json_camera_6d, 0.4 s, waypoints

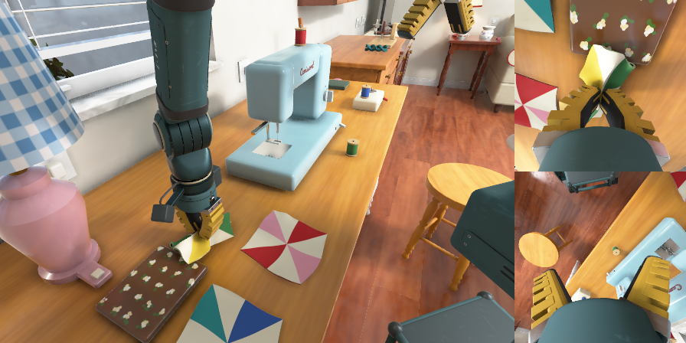R 341 -264 547, 4 84 54, -96 18 -21, 87. L -102 103 519, 3 84 54, -88 -24 42, 2. Camera 402, -4 -84 -54
{"right": {"position": [0.341, -0.264, 0.547], "rotation": [0.277, 0.513, -0.813, -0.960, 0.182, -0.213], "gripper": 0.087}, "left": {"position": [-0.102, 0.103, 0.519], "rotation": [-0.482, 0.488, -0.728, -0.876, -0.236, 0.421], "gripper": 0.002}}

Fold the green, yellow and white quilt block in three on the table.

{"right": {"position": [0.341, -0.264, 0.547], "rotation": [0.277, 0.512, -0.813, -0.960, 0.182, -0.213], "gripper": 0.087}, "left": {"position": [-0.094, 0.082, 0.560], "rotation": [-0.481, 0.488, -0.728, -0.876, -0.235, 0.421], "gripper": 0.004}}
